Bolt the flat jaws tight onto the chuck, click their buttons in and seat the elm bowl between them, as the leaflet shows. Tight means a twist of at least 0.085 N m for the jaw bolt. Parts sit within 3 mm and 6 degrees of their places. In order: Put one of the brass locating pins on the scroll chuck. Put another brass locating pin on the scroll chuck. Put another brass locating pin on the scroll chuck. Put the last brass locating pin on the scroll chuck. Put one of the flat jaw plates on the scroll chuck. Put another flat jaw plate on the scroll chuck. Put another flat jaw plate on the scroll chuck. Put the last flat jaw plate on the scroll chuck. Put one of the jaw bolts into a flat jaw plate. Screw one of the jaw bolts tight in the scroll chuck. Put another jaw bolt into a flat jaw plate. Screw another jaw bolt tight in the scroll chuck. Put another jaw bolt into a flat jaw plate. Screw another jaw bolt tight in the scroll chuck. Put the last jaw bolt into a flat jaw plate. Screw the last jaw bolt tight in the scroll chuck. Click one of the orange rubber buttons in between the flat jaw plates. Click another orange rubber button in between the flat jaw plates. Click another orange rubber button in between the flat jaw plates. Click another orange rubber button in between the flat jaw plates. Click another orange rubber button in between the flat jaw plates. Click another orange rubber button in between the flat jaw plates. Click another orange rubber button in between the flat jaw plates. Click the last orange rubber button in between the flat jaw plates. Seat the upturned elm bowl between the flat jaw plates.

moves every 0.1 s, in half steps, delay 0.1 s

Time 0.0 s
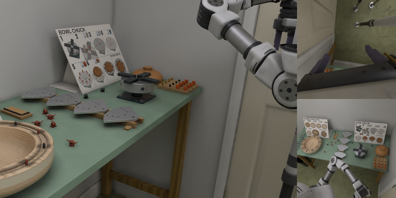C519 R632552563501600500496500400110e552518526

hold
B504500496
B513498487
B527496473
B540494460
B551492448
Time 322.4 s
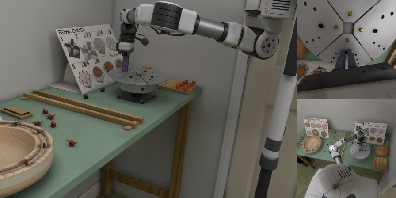C519 R481593604500600498463498407009e515525522

R503498496497628499500
R503498496497626499500e497516499
R503498496497626499500e499510498
R503498496499626498500
R501498497499626498500e499512498
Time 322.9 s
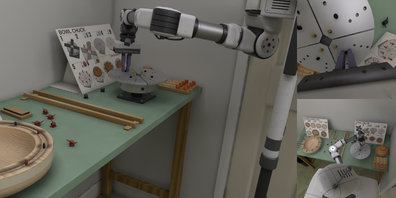C519 R481593604500600497400500493009e515529521

R501498497497626499500
R501498497497626499500e498510501
R500498496499626498500e499510498
R500498496499626498500e501504497
R500498496500626500500
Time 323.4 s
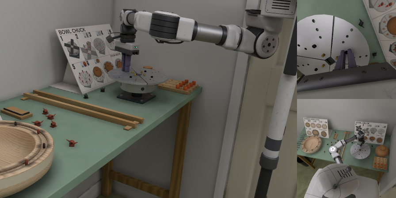C519 R482593604501600497450503587009e514532521

R501498497500626500500e499510498
R499498498500626500500
R499498498500626500500e500502500
R499498498500626500500
R499498498498618501500e500502500
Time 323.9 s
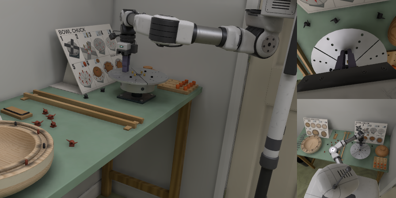C519 R482593603500600497556502583009e514534521

R499498498498578501500
R499498498500532500500
hold
hold
R500498500500500500514
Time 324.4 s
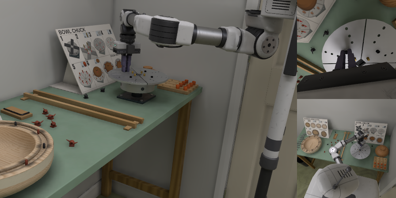C519 R482593603500600497587501549009e514534521

R500498500500500500506
hold
hold
hold
hold
R500500500500490500500
